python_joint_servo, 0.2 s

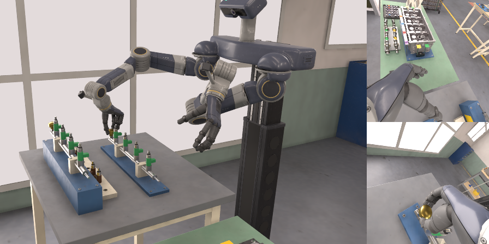R joints 31 93 -114 56 101 -109 172, 496 -330 95, 0 -1 -100, -87 -50 0, 30, tips 14 23 124, 24 68 126, 6 68 125, -10 43 56, -22 42 51. L joints -46 67 55 124 -62 -98 49, 475 267 273, 66 -31 -68, -6 -93 36, 96, tips 15 12 123, 21 -106 124, 4 -106 125, -13 -107 122, -28 -104 102. Torso joints 638. Base. Camera 1065 1145 647, -52 -80 -31, -85 53 4
right.servo_j([0.541, 1.623, -1.993, 0.975, 1.764, -1.897, 2.997])
right.gripper.move(0.030)
right.move_thumb(0.014, 0.023, 0.124)
right.move_index(0.024, 0.068, 0.126)
right.move_middle(0.006, 0.068, 0.125)
right.move_ring(-0.010, 0.043, 0.056)
right.move_little(-0.022, 0.042, 0.051)
left.servo_j([-0.796, 1.163, 0.963, 2.165, -1.077, -1.702, 0.858])
left.gripper.move(0.096)
left.move_thumb(0.015, 0.012, 0.123)
left.move_index(0.021, -0.106, 0.124)
left.move_middle(0.004, -0.106, 0.125)
left.move_ring(-0.013, -0.107, 0.122)
left.move_little(-0.028, -0.104, 0.102)
torso.move(0.638)
base.move(0.000, 0.000, 0.000)

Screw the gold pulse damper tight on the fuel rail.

right.servo_j([0.537, 1.652, -2.035, 1.020, 1.762, -1.860, 2.936])
right.gripper.move(0.035)
right.move_thumb(0.013, 0.020, 0.124)
right.move_index(0.024, 0.071, 0.126)
right.move_middle(0.006, 0.071, 0.125)
right.move_ring(-0.011, 0.042, 0.056)
right.move_little(-0.021, 0.041, 0.052)
